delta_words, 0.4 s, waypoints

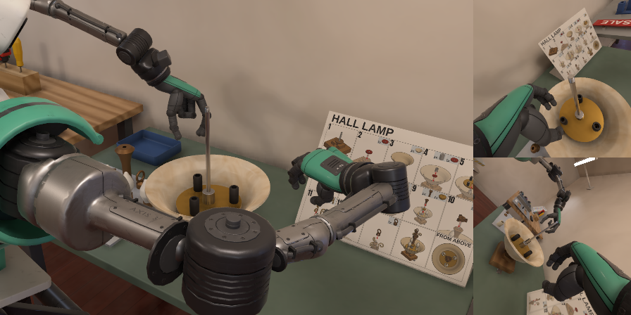R 138 512 826, -10 81 57, -62 -50 60, 28, tips 15 25 124, 24 68 125, 6 69 125, -10 40 66, -21 39 60. L -99 505 1059, 7 96 -27, -84 -8 -53, 42, tips 15 -18 124, 24 -76 125, 6 -75 125, -10 -41 66, -21 -39 59. Base. Camera 1504, 1 47 88, 100 -1 0

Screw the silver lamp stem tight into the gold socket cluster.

R right 0 open 1t500500500i500500500m500500500r500500500l500500500 L right 24 down 77 near 32 tipaway 1 ccw 36 tipright 4 open 1t500500500i501500500m500499500r500500500l500500500 B500500500
